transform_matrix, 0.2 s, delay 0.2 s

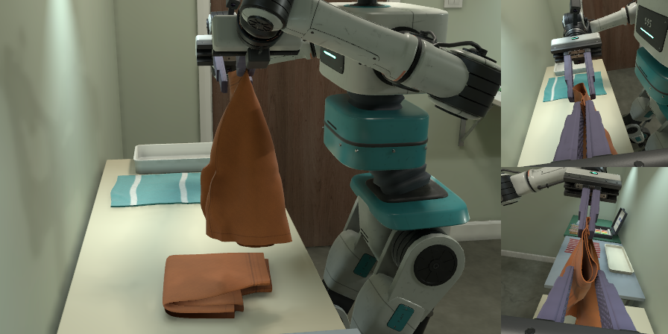R 383 233 1134, 0 95 -31, 100 0 0, 33. L 377 316 1176, 0 -88 -47, -100 0 0, 5. Base. Camera 512 1385 1344, -13 -94 -30, -99 13 0
right matrix: 0.000 1.000 0.001 0.383 0.315 -0.001 0.949 0.233 0.949 0.000 -0.315 1.134; gripper: 0.033
left matrix: -0.003 -1.000 0.003 0.377 -0.467 -0.001 -0.884 0.316 0.884 -0.004 -0.467 1.176; gripper: 0.005
base: 0.000 0.000 0.000

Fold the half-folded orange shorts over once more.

right matrix: -0.001 1.000 0.001 0.381 0.314 -0.001 0.949 0.233 0.949 0.001 -0.314 1.133; gripper: 0.016
left matrix: -0.005 -1.000 0.002 0.376 -0.466 0.001 -0.885 0.316 0.885 -0.005 -0.466 1.176; gripper: 0.000
